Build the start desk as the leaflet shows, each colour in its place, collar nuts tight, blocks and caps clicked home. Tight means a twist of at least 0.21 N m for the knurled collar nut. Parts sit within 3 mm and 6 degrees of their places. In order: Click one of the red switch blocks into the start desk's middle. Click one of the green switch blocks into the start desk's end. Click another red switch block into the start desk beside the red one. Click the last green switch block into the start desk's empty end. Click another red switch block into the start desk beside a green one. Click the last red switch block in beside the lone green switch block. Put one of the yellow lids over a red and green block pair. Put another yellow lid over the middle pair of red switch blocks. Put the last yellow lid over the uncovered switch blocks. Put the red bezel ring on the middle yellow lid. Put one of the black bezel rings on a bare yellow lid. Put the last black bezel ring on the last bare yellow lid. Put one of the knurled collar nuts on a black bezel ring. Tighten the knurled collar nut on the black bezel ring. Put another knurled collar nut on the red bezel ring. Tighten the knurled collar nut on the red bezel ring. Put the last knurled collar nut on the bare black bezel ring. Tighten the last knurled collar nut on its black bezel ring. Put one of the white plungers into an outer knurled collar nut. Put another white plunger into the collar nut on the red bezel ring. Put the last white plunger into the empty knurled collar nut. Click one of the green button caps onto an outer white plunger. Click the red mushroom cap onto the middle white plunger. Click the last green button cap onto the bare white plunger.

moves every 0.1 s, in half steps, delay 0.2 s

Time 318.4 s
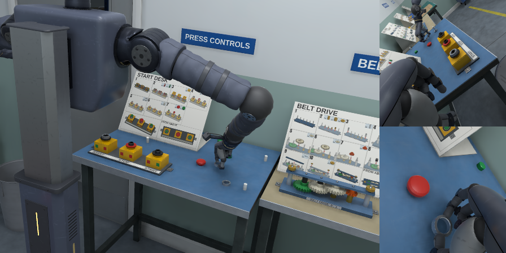C522 R544667568500600500484500599016t517525607i517567608m507545563r490542556l478542551e552571482 L369629632523596486417526549019t515477625i515430625m506457574r490459566l478461559e306567588

R494454503500474500500
R489450503500468500500
R478458507500464500500
R467470507499462502500
R460478508501462503500
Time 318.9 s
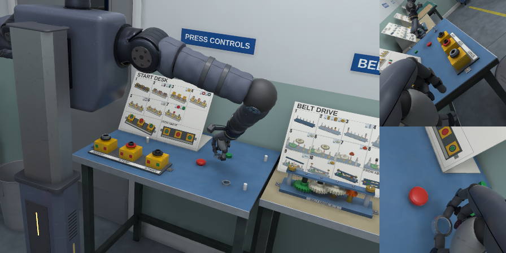C522 R542656569501600500463500593016t517525607i517567608m507545563r490542556l478542551e554565482 L369629632523596486417526549019t515477625i515430625m506457574r490459566l478461559e306567588

R457480509500462500500
R456484506500464500500
R458484507500464500500
R458486507500464500500
R460486508500464500500
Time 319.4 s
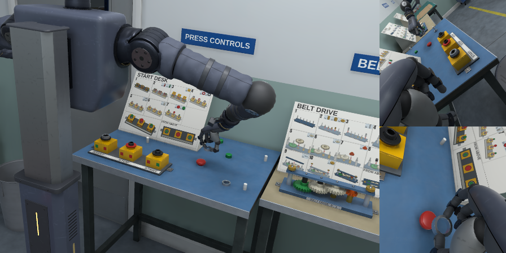C522 R531651571500600501432500574016t517525607i517567608m507545563r490542556l478542551e554567485 L369629632523596486417526549019t515477625i515430625m506457574r490459566l478461559e306567588

R460488506499462502500
R460492506499462502500
R463496505500464500500e497520532
R464498504500464500500
R464498504500464500500
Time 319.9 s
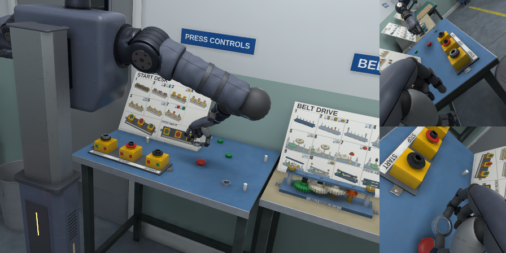C522 R520648573499600500411499545016t517525607i517567608m507545563r490542556l478542551e553574491 L369629632523596486417526549019t515477625i515430625m506457574r490459566l478461559e306567588

R463500505498464499500
R463500505500464500500
R464500504499462502500
R467500503497462501500
R466500505500464500500
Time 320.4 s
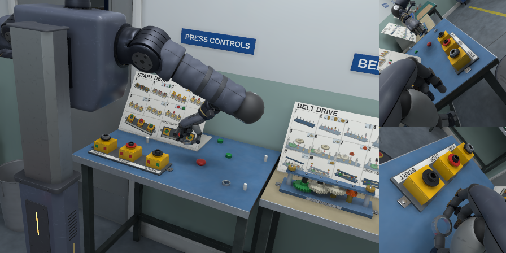C522 R510648574499600500401499512016t517525607i517567608m507545563r490542556l478542551e551580500 L369629632523596486417526549019t515477625i515430625m506457574r490459566l478461559e306567588

R464500504500464500500
R463498501500464500500
R464498504500464500500
R467498503500466500500
R480498503500478500500t499509496r500501500
